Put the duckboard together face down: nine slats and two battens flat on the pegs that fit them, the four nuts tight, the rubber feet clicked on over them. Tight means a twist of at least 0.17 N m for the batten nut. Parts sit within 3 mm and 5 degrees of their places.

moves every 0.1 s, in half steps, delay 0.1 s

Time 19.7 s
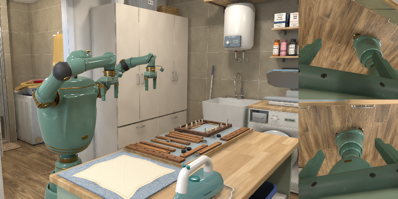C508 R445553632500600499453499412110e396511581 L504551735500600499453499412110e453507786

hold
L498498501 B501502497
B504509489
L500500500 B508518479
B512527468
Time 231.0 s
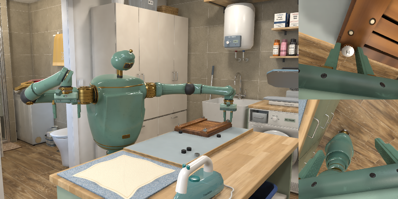C508 R394573598500600500400500491110e334547625 L645610735500600500409500541033e576551756

L499498503501380502500
L500498500500380500500
L499500498500380500500
L500500500500380500500
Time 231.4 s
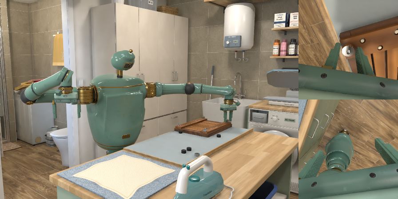C508 R394573598500600500400500491110e334547625 L645610735500600500410500455033e576551756

L500498500500378500500
L500498500500378500500e498492501
L499500503500380500500
L499500503498380501500
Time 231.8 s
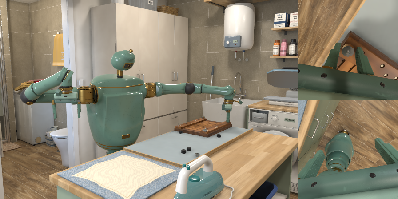C508 R394573598500600500400500491110e334547625 L646610735500600500478500402033e576550756

L498500501500380500500
L500498500500380500500
L500498500500400500500
L500498500500434500500
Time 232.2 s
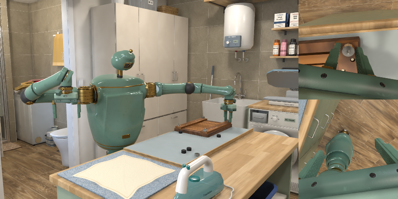C508 R394573598500600500400500491110e334547625 L645610735500600500561500420033e576550756

L500500500500466500467
hold
hold
hold
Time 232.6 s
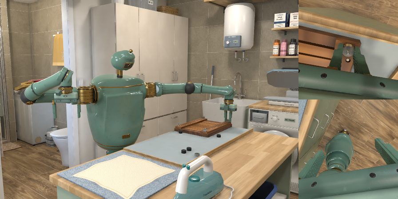C508 R394573598500600500400500491110e334547625 L646610735500600500577500436022e576550755

L498500501500516500500
L498500501500542500500e499494503
L498500501500572500500
L500500500500600500500
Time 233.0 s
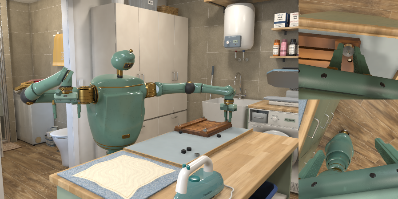C508 R394573598500600500400500491110e334547625 L646610735500600500562500422022e576549756

L498500501498616501500
L498500501498620501500
L498500501500620500500
L498500501500620500500
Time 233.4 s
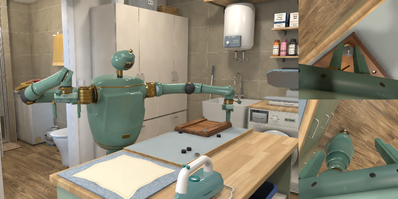C508 R394573598500600500400500491110e334547625 L646610735500600500484500401022e576550756

L498500501500620500500
L498500501500622500500e504498499
L498500501500622500500
L498500501500620500500
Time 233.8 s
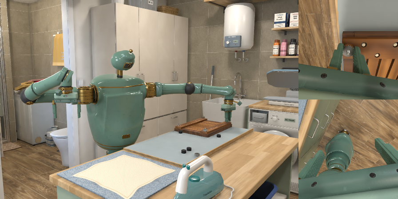C508 R394573598500600500400500491110e334547625 L646610735500600500413500450022e576550756

L498500501500620500500
L498500501500620500500
L498500501500620500500
L498500501500622500500
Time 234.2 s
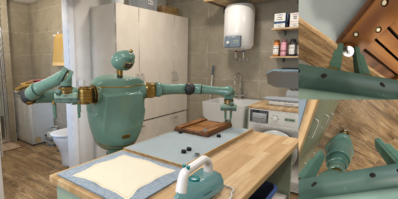C508 R394573598500600500400500491110e334547625 L645610735500600500407500535022e576551756

L498500501500622500500
L498500501500620500500e502496499
L498500501500620500500
L498500501500620500500
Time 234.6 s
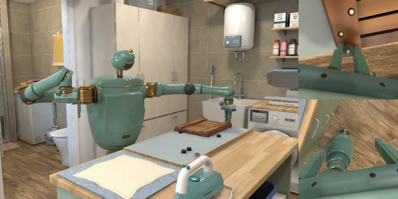C508 R394573598500600500400500491110e334547625 L645610735500600500468500595022e576552756

L498500501500610500500
L498500501500590500500
L498500501500562500500
L498500501500532500500
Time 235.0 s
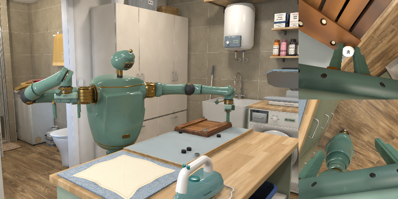C508 R394573598500600500400500491110e334547625 L645610735500600500538500593023e576552756

L500500500
hold
hold
L500500500500504500515
L500500500500502500512
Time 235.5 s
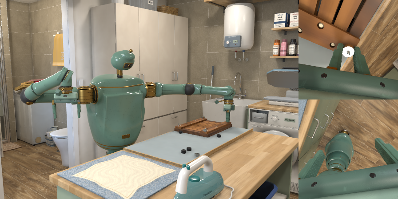C508 R394573598500600500400500491110e334547625 L645610735500600500544500590023e576552756

hold
hold
L500488500
L497466497500498500500
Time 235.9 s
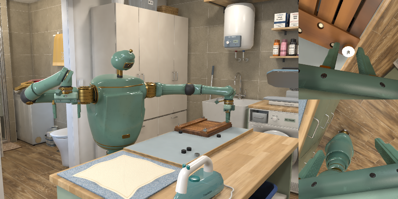C508 R394573598500600500400500491110e334547625 L645611735500600500545500589035e576552756

L487452473500482500500
L471452436500454500500
L457464407500434500500
L448478393501424502500
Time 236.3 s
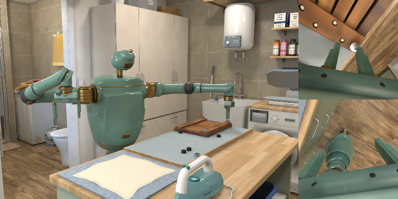C508 R394573598500600500400500491110e334547625 L643602729500600500531500595035e575550757

L447488389501420502500e505486477
L446496387499418503500
L446500387498418501500
L446504385500420500500
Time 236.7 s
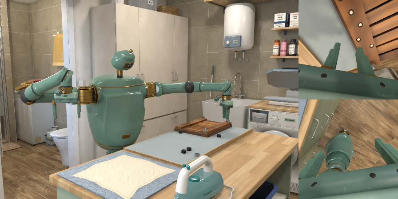C508 R394573598499600500400499491110e334547625 L633599708500600500482500598035e577548753

L446504387501420502500
L446506387499420503500
L446508387498418501500
L449510388500418500500e500482422
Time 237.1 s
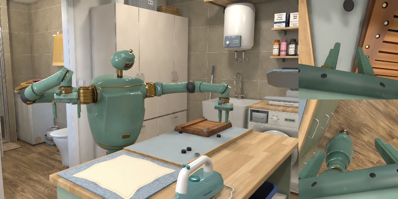C508 R394573598500600500400499491110e334547625 L621600681500600500425500566035e579546740

L449510388500420500500
L447512389500420500500
L447516389498420501500
L449516388498420501500
